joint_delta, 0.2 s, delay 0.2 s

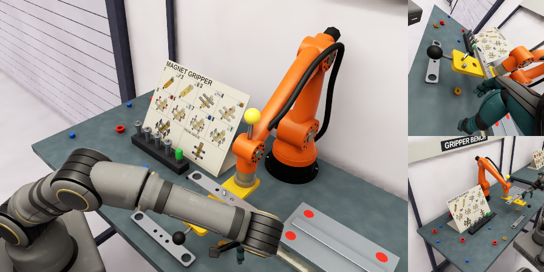R joints 53 41 11 67 29 84 -110, 450 -260 141, 0 1 -100, 49 87 1, 60, tips 13 3 104, 18 75 105, 4 76 105. Torso joints 553. Base. Camera 146 -597 782, 42 68 -60, 86 -52 1

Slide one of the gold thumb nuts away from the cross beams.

R494545503564502400452501t500500500i500500500m500500500 B500500500
